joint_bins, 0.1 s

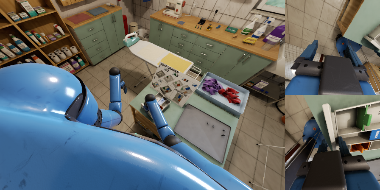R joints -46 21 70 0 -91 -22, 412 132 77, 0 0 -100, 93 -37 0, 40. L joints 31 12 102 0 -114 -31, 439 429 183, 0 0 -100, 0 -100 0, 94. Torso joints 815. Base. Camera 91 31 905, 46 23 -86, 45 -89 0

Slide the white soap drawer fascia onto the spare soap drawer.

128 127 137 128 120 128 108 128 128 128 128 128 128 255 128 128 128 128
